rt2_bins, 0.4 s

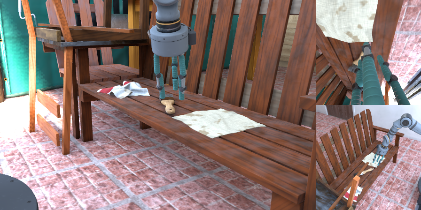R 633 212 384, 23 26 -94, -62 -71 -34, 50. Base. Camera 192 -597 599, 42 87 -27, 90 -43 1

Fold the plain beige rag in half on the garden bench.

0 128 128 103 128 128 128 155 128 128 128
